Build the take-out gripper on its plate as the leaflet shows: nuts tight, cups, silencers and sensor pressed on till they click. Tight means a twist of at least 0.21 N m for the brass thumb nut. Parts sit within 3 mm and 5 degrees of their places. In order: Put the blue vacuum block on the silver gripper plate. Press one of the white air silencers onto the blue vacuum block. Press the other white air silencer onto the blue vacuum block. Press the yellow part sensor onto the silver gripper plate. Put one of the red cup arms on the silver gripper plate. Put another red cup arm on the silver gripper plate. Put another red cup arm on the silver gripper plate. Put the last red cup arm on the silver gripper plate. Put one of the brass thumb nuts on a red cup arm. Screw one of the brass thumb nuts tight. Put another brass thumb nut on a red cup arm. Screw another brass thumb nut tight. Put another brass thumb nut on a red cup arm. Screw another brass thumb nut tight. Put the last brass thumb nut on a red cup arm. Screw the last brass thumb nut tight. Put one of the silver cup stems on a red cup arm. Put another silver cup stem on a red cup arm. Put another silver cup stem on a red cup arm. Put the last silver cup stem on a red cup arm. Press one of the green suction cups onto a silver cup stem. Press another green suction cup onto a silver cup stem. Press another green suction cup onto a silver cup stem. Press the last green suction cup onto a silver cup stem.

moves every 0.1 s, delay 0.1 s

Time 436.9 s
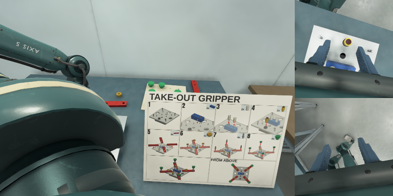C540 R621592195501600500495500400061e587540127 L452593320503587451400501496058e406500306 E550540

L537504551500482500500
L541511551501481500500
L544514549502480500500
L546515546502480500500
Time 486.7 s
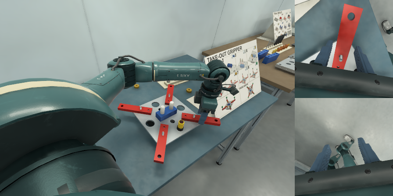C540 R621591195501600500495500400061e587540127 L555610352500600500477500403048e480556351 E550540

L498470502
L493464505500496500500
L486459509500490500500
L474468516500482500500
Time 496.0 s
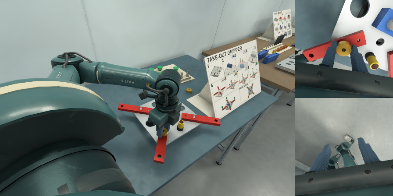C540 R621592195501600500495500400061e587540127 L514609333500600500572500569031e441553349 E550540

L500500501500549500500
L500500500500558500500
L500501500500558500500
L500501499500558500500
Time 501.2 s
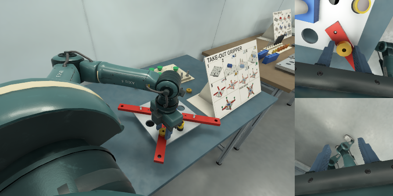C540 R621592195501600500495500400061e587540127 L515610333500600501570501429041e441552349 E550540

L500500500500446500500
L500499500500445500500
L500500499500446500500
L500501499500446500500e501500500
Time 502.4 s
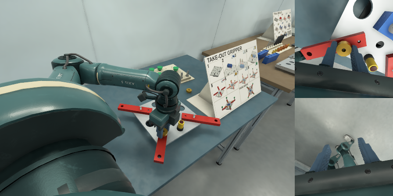C540 R621592195501600500495500400061e587540127 L514610333500600500571500570031e441554348 E550540

L500500500500553500500
L500500500500554500500e500496501
L499500500500555500500
L499500500500554500500
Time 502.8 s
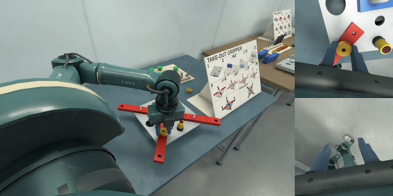C540 R621592195501600500495500400061e587540127 L514610333500600500600500498031e441553349 E550540

L499500500500554500500
L499501500500555500500
L499501500500555500500
L499501500500555500500
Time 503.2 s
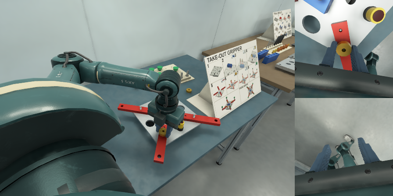C540 R621592195501600500495500400061e587540127 L515610332500600500566500424031e441552349 E550540

L499501500500555500500e501497500
L499501500500555500500
L499501500500554500500
L499501500500555500500
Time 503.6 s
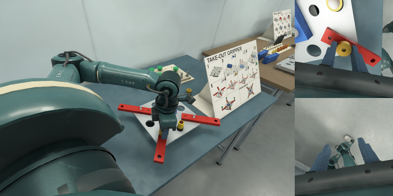C540 R621592195501600500495500400061e587540127 L515610332500600500487500401031e441552349 E550540

L499501500500555500500
L499501500500555500500
L499501500500555500500e500495501
L499501501500554500500
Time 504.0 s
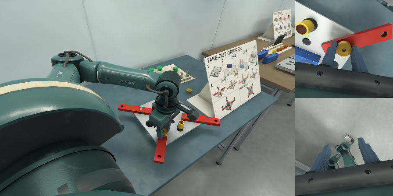C540 R621592195501600500495500400061e587540127 L514610332500600500418500443031e441551349 E550540

L499501501500554500500
L499501501500554500500
L499501501500555500500
L499501501500555500500
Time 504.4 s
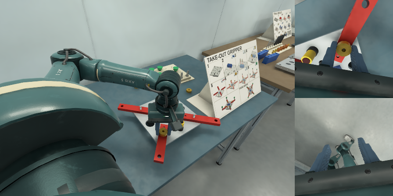C540 R621592195501600500495500400061e587540127 L514610332500600500403500523031e441550349 E550540

L499500501500554500500
L499500500500555500500
L499500500500555500500
L499500500500551500500
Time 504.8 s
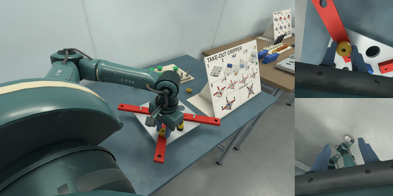C540 R621592195501600500495500400061e587540127 L513610332500600500452500588031e441550349 E550540

L499500500500532500500
L499500500500511500500
hold
hold
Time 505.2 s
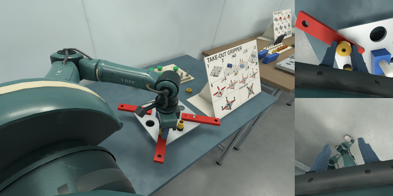C540 R621592195501600500495500400061e587540127 L514610332500600500489500599031e441550349 E550540

L499500500500500500515
L499500500500500500510
L500500500
hold
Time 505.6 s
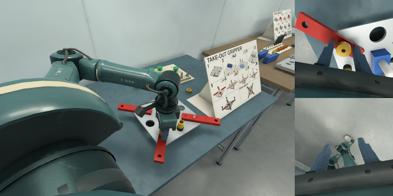C540 R621592195501600500495500400061e587540127 L513610332500600500489500599041e441550349 E550540

L501500500500487500500e501497501
L501500500500465500500
L501500500500450500500
L500500500500446500500
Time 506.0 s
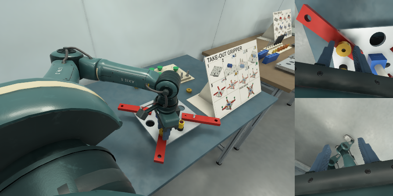C540 R621591195501600500495500400061e587540127 L514610332500600500455500589041e441550349 E550540

L500500500500446500500
L500500500500445500500
L500500500500445500500
L500500500500446500500
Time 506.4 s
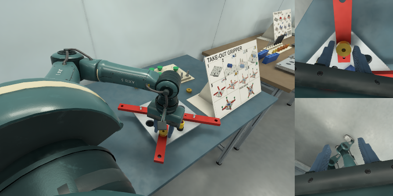C540 R621591195501600500495500400061e587540127 L514610332500600500404500527041e441551349 E550540

L500500500500445500500e501499500
L500500500500445500500
L500500500500445500500
L500500500500446500500
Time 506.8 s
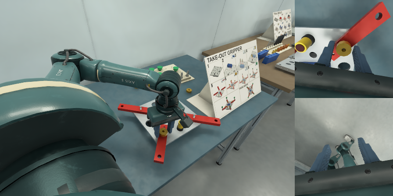C540 R621592195501600500495500400061e587540127 L514610332500600500416500446041e441551349 E550540

L500500500500445500500
L500499500500445500500
L500500500500445500500
L500500500501445500500e502500500
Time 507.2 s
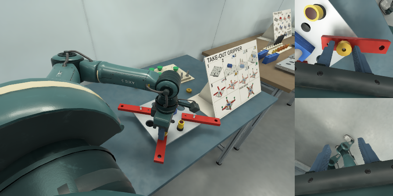C540 R621592195501600500495500400061e587540127 L514610332500600500473500404041e441552349 E550540

L500500500501445500500
L501500500500446500500
L500500500500445500500
L500500500500445500500
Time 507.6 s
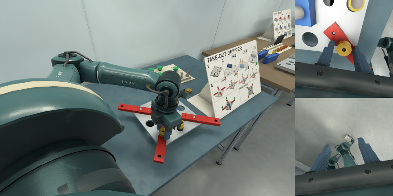C540 R621592195501600500495500400061e587540127 L515610332500600500563501422041e441553349 E550540

L500500500500446500500
L500500500500446500500e501500500
L500500500500445500500
L500500500500445500500
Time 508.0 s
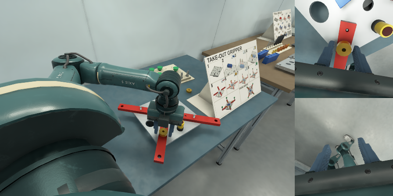C540 R621592195501600500495500400061e587540127 L515610333500600500600500494041e441553349 E550540

L500501500500446500500
L500500500500446500500
L500500500500458500460
L500500500500480500500
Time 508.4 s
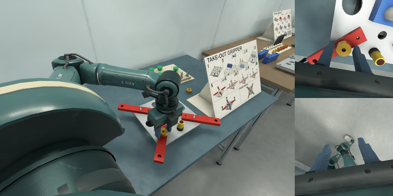C540 R621592195501600500495500400061e587540127 L514610333500600500573500568041e441554348 E550540

hold
hold
L500500500500500500500
hold
L500500500500512500500e501496501
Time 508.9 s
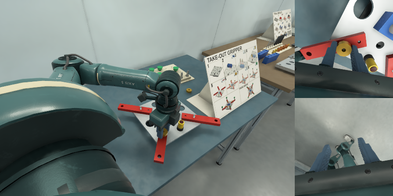C540 R621592195501600500495500400061e587540127 L514610333500600500566500575031e441554348 E550540

L500500500500535500500
L500500500500550500500
L500500500500554500500
L500500500500554500500
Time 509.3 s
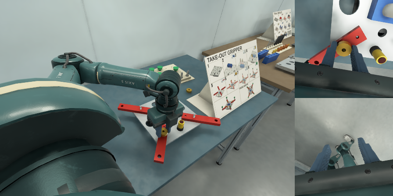C540 R621591195501600500495500400061e587540127 L514610333500600500596500529031e441553349 E550540

L500500500500555500500
L499500500500555500500
L499500500500554500500
L499500500500555500500e499494501
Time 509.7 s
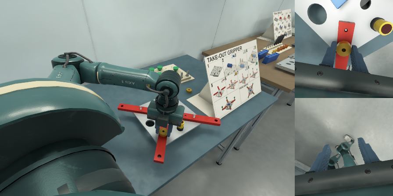C540 R621591195501600500495500400061e587540127 L515610333500600500586500449031e441553349 E550540

L499500500500554500500
L499500500500555500500
L499500500500555500500
L499500500500554500500
